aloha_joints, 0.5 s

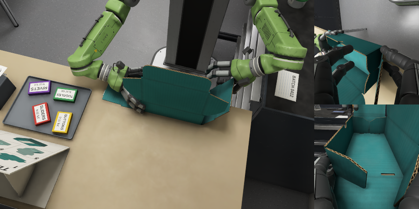R joints 16 3 40 34 117 -128 25, 494 -74 27, -2 96 -26, 100 4 5, 126, tips 19 -65 149, 18 85 138, -18 84 141, -18 -68 148. L joints 17 -32 77 58 98 -141 -37, 433 139 79, 3 -66 -75, -4 75 -67, 50, tips 19 33 147, 18 -33 147, -18 -33 147, -18 40 147. Torso joints 704. Base. Camera 965 71 841, -45 -11 -88, -27 96 2
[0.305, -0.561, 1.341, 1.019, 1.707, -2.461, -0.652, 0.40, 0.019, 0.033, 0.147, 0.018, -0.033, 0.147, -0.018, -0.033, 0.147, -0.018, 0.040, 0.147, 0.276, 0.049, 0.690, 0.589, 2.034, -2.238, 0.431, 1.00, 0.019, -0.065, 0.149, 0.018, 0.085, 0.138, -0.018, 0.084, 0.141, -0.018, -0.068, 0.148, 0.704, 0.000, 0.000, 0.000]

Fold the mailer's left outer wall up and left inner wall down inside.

[0.385, -0.492, 1.396, 0.857, 1.865, -2.570, -0.641, 0.40, 0.019, 0.033, 0.147, 0.018, -0.033, 0.147, -0.018, -0.033, 0.147, -0.018, 0.030, 0.146, 0.273, 0.049, 0.688, 0.591, 2.032, -2.232, 0.426, 0.95, 0.019, -0.048, 0.151, 0.018, 0.065, 0.146, -0.018, 0.053, 0.150, -0.018, -0.031, 0.152, 0.704, 0.000, 0.000, 0.000]
